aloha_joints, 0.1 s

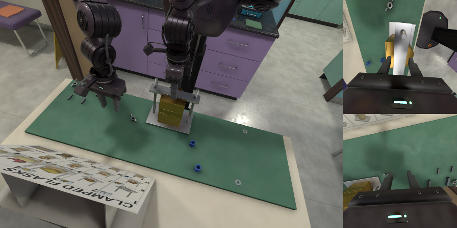R joints 111 35 -125 95 -66 15 -27, 514 -198 982, 0 0 -100, -9 -100 0, 40. L joints 124 4 -120 104 -62 27 -83, 416 4 1040, 1 10 -99, -100 -1 -1, 48. Torso joints 790. Base. Camera 873 47 1466, -63 -6 -77, -24 96 12
[2.168, 0.066, -2.094, 1.822, -1.079, 0.467, -1.444, 0.43, 1.933, 0.610, -2.173, 1.660, -1.156, 0.258, -0.467, 0.36, 0.790, 0.000, 0.000, 0.000]

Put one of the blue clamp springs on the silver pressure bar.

[2.226, 0.103, -2.078, 1.812, -1.112, 0.531, -1.486, 0.43, 1.933, 0.609, -2.173, 1.660, -1.156, 0.258, -0.467, 0.36, 0.790, 0.000, 0.000, 0.000]
